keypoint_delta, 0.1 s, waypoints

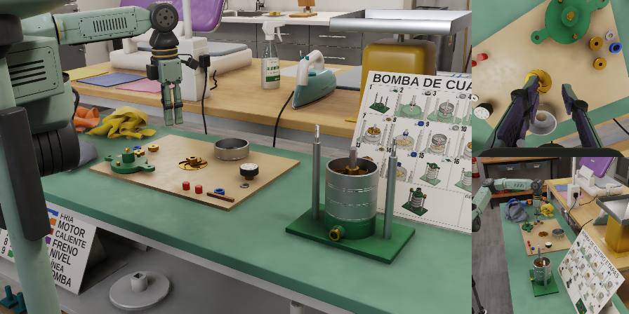R -181 354 1240, 0 100 0, -45 0 89, 35. Base. Camera 495, -1 36 93, 100 4 0

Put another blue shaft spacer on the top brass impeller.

R447517552515501514482500488 B501500500
